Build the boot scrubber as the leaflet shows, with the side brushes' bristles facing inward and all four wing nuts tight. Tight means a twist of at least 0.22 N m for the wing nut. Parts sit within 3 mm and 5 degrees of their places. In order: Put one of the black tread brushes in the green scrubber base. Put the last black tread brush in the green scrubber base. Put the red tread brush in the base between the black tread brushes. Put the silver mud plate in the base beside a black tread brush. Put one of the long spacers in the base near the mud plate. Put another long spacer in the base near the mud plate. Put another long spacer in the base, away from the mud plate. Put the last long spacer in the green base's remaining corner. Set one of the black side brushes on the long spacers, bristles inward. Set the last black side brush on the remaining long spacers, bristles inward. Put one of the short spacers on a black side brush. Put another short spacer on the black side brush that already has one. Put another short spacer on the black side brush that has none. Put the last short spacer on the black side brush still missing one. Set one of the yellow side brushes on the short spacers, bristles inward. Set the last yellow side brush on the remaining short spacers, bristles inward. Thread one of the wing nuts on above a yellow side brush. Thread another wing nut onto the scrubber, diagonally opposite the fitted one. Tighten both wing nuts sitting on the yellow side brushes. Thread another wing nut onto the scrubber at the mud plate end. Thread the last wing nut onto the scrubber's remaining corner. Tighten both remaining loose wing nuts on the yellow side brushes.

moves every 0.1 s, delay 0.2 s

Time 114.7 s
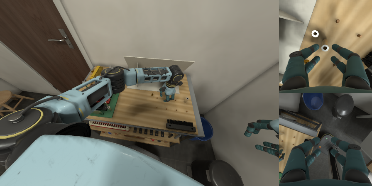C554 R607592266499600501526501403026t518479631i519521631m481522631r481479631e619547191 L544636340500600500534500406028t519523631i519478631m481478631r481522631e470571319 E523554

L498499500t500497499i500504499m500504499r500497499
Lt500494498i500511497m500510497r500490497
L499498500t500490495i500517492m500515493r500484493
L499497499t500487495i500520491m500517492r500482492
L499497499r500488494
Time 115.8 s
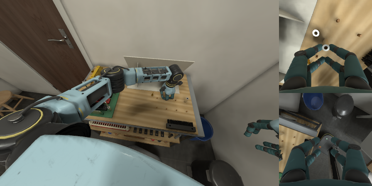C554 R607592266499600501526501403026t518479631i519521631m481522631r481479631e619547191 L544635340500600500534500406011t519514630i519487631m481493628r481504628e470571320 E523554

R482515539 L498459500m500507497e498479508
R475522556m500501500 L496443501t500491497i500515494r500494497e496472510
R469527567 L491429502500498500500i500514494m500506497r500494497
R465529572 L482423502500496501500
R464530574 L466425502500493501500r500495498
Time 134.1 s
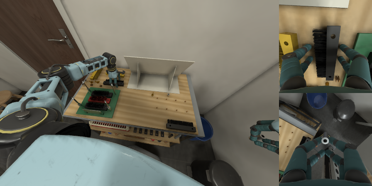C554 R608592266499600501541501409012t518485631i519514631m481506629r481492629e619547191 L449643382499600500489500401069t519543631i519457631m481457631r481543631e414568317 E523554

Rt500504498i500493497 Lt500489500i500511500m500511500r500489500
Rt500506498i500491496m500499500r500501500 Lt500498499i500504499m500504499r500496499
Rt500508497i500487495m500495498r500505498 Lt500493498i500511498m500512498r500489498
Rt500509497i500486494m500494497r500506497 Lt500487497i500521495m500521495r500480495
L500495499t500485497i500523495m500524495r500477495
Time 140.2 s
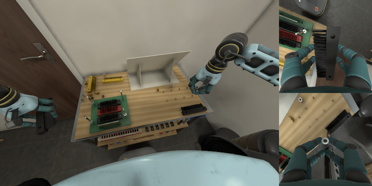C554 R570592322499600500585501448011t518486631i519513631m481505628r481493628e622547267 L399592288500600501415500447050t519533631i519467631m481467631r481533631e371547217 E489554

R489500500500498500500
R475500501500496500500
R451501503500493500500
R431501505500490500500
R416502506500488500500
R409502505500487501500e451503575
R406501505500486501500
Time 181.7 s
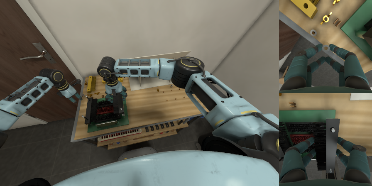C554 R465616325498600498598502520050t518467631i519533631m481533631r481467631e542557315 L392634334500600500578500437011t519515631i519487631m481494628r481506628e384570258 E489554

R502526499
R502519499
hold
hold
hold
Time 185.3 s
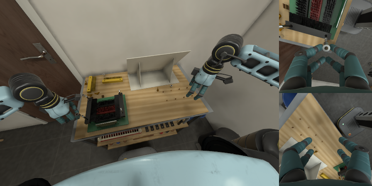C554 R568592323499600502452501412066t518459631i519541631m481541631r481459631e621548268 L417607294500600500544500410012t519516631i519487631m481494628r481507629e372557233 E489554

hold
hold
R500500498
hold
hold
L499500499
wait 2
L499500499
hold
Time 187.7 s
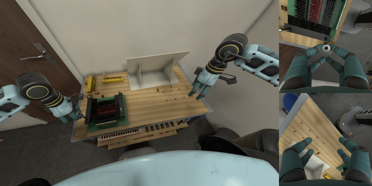C554 R570592323500600501448501415066t518459631i519541631m481541631r481459631e622547266 L420608294500600498544498410012t519516631i519487631m481494628r481507629e372559236 E489554

L500506499
hold
hold
hold
hold
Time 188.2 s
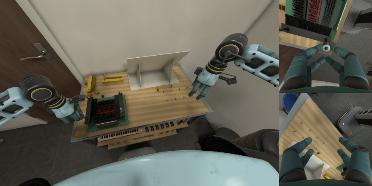C554 R570592323500600501448501415066t518459631i519541631m481541631r481459631e622547266 L420611294500600498544498410012t519516631i519487631m481494628r481507629e373559236 E489554

L499507499
L499516499
L498527499
L499533498
L499530499
L500522498500500500500
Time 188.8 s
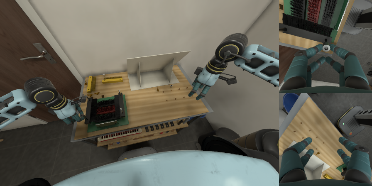C554 R570592323500600501448501415066t518459631i519541631m481541631r481459631e622547266 L420615295500600498544498410012t519516631i519487631m481494628r481507629e373560235 E489554

L500512499t500493497r500497499
hold
hold
Lt500491497i500512495m500505498r500495498
Li500513495r500494498
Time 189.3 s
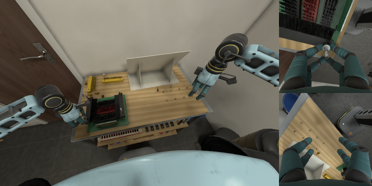C554 R570592323500600501448501415066t518459631i519541631m481541631r481459631e622547266 L419623294500600498544498410012t519515631i519487631m481494628r481507629e373562235 E489554

hold
R499500501t500507500i500494500m500494500r500506500 Lt500493498i500510496m500504498r500496498
R498506509501502500500t500513500i500488500m500488500r500512500 Lt500498499i500503499m500501499r500499499
R497515520502504501500i500488500m500488500r500512500 Lt500501500i500499500m500499500r500501500
R496530538503507502500t500512500i500488500m500488500r500512500 Lt500503500i500497500m500497500r500503500
R496544554505510502500t500510500i500488500m500488500r500512500 Lt500505500i500495500m500495500r500505500
R495553565506512502500t500506499i500490498m500490498r500510498 Lt500507500i500492500m500489502r500511502
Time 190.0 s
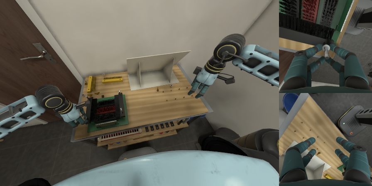C554 R570594325500600502447501415047t518469631i519532631m481532631r481467631e621548268 L419623295500600498544498410013t519516631i519486631m481493628r481507629e373562235 E489554

R495557570507514502500t500503500i500496500m500497500r500504500e479513544 L500497499t500504500i500494500m500489502r500511502
R494557573508514502500t500506499i500491498m500491498r500509498 L500489499t500501500m500491502r500509502
R494556572508514502500t500515495i500478492m500478492r500523491 L500478498m500494501
R495552564508512501500t500504500i500493499m500494499r500507499 L500460498
R497547552507510500500t500496502i500505502m500505502r500495502 L497447501500499500500r500502500
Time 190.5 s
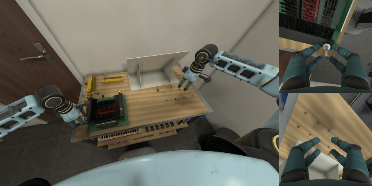C554 R568612348497600507435503424026t518479630i519521630m481521630r481479631e615552283 L420622294500600498544498410027t519522631i519479631m481482630r481518631e373562235 E489554

R498536535506507500500 L489449517500494500500
R500525519 L479463536500488500500e504496524
R500514508 L469490554500482500500
L463515565500477500500
L459532571501475500500
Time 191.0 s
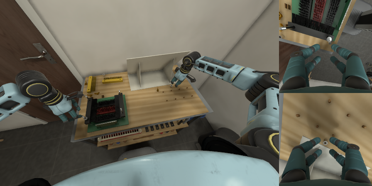C554 R567629368497599514426507433022t518480631i519518631m481519630r481481631e605559295 L417606298500600498549499413027t519522631i519479631m481479631r481521631e373559237 E489554

Ri500501500 L457541573502474501500
R500500499 L456545573502474501500
L457547571502474502500
L461545563502477502500
L467541552502481503500
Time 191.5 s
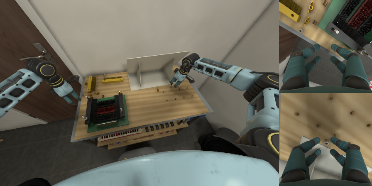C554 R567631368498599515425508434024t518480631i519520631m481520631r481480631e605559295 L402615325502600498573497432027t519522631i519479631m481479631r481522631e379565253 E489554

L478532533
L488524517502493502500
L495514506502497502500
hold
L499503499
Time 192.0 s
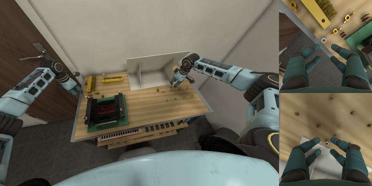C554 R567631368497599515425508434025t518480631i519520631m481520631r481480631e605559294 L391630344501600498587498451027t519522631i519479631m481479631r481522631e390569268 E489554

hold
hold
hold
hold
hold
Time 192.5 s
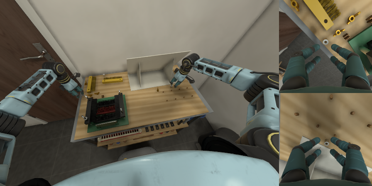C554 R567631368497599515425508434025t518480631i519520631m481520631r481480631e605559295 L390632344500600499588500452027t519522631i519479631m481479631r481522631e391570268 E489554

R499499499
R498499499
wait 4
L500505499t500502500i500498500m500498500r500502500
L500511498
L500518498t500501500e504504502
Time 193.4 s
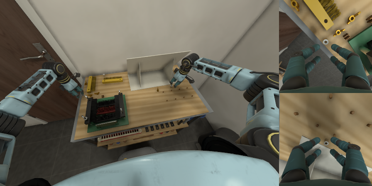C554 R567631368497599515425508434025t518480631i519520631m481520631r481480631e605559295 L390632344500600499588500452027t519522631i519479631m481479631r481522631e391570268 E489554

L500522498501500500500e504505502
L500523498
L500522498
L500517498
L500512498
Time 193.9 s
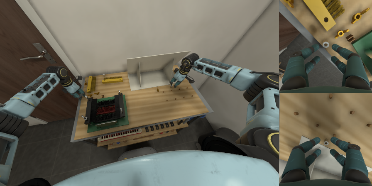C554 R567631368497599515425508434025t518480631i519520631m481520631r481480631e605559295 L390639344500600500588500452030t519523631i519477631m481477631r481523631e392572268 E489554

hold
L500503499
hold
hold
hold
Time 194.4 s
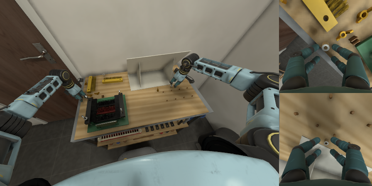C554 R567631368497599515425508434025t518480631i519520631m481520631r481480631e605559295 L390643344500600500588500452030t519523631i519477631m481477631r481523631e393573268 E489554

Lt500495500i500506500m500505500r500494500
L501499499i500510500m500510500r500490500
Lt500495500i500505500
Lt500495500i500505500m500504500r500495500
Lt500495500i500504500m500503500r500497500
L500498499t500497499i500505499m500503499r500496499
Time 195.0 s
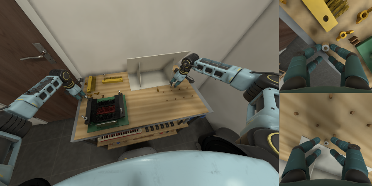C554 R567631368497599515425508434025t518480631i519520631m481520631r481480631e605559295 L390643344500600500588500452018t519518631i519483631m481485631r481515631e393573268 E489554

L500497499t500494497i500512495m500511496r500489496
L500497499t500489495i500519491m500517492r500483492
L500497499t500488495i500520491m500516492r500484492
hold
Lm500511495r500489495
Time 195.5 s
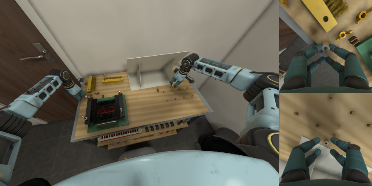C554 R567631368497599515425508434025t518480631i519520631m481520631r481480631e605559295 L390643344500600500588500452012t519514630i519487630m481494628r481506628e393573268 E489554

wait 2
L501490499t500490496i500516493m500509496r500491496
L502479499t500491497i500515494m500508497r500492496
L506461496500502500500m500507497r500493497
L511446490500504500500t500492497i500514495
L519436481500509500500m500506497r500494497
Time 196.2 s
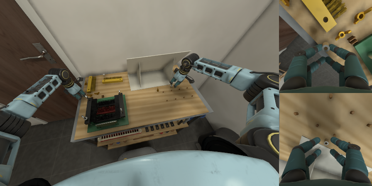C554 R567631368497599515425508434025t518480631i519520631m481520631r481480631e605559295 L391641344500600500588500452011t519515630i519487630m481494628r481506628e392572268 E489554

L527433471499513500500i500513495e477479479
L536436462499518500500
L542442456499521500500
L543452456498521499500
L539463460498519499500m500505498
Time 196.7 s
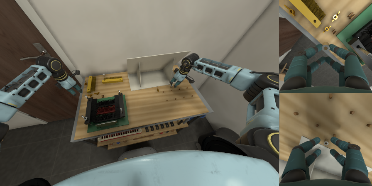C554 R567631368497599515425508434025t518480631i519520631m481520631r481480631e605559295 L398618338499600501581501442012t519515630i519487631m481494628r481506628e384566261 E489554

L527480471498513499500r500494498
L516494483
L507502492
L503503496499502499500
hold
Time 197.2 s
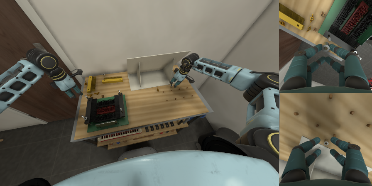C554 R567631368497599515425508434025t518480631i519520631m481520631r481480631e605559295 L411605325499600501567501426012t519515630i519487631m481494628r481506629e379562255 E489554

hold
hold
hold
R500507499
R500514500
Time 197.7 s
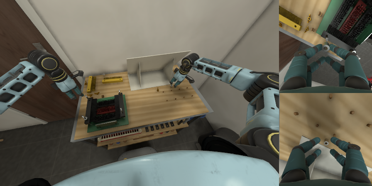C554 R567631368497599515425508434025t518480631i519520631m481520631r481480631e605559295 L412606324500600500565500424012t519515630i519487631m481494629r481506629e380563255 E489554

R500521500
R500523499
R500522498
R500519498
R500514499
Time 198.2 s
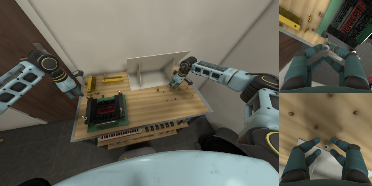C554 R567637369497599515425508434025t518480631i519520631m481520631r481480631e604561295 L412606324500600500565500424012t519515630i519487631m481494629r481506629e380563255 E489554

R501510499
hold
hold
hold
hold
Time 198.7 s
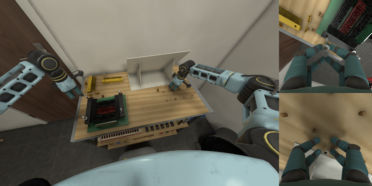C554 R567642368497599515425508434025t518480631i519520631m481520631r481480631e603563296 L412606324500600500565500424012t519515630i519487631m481494629r481506629e380563255 E489554

Rt500505500i500495500m500496500r500505500
hold
Rt500505500m500496500r500505500
Rt500504500i500495500m500496500r500504500 Lt500493498
Rt500503499i500497499m500497499r500504499
Rt500506497i500491496m500491496r500510496
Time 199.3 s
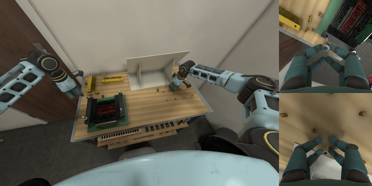C554 R567642368497599515425508434015t518485631i519516631m481517631r481484631e603563296 L412606324500600500565500424012t519515630i519487631m481494629r481506629e380563255 E489554

Rt500509496i500486494m500484494r500516493
Rt500510495i500485493m500482492r500518491
Rt500507497
Rt500504498r500517492
R500498499i500493497
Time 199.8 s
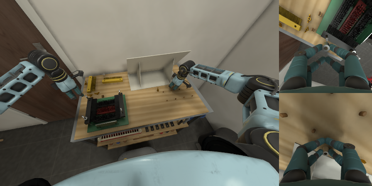C554 R567642368497599515425508434000t518493628i519505627m481514630r481487630e603563296 L412606324500600500565500424012t519515631i519487631m481494629r481506629e380563255 E489554

hold
R500497499
hold
hold
hold
hold
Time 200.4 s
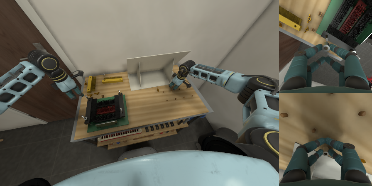C554 R567642368497599515425508434000t518493628i519505627m481514630r481487630e603563296 L412606324500600500565500424012t519515631i519487631m481494629r481506629e380563255 E489554

R500494499t500503499i500495498m500485494r500515494
R501488499t500502499i500496498m500486494r500514494
R501481499i500497499m500487495r500513495
R500476499t500501500i500498499m500488495r500512495
R499478499
R499483499i500498499
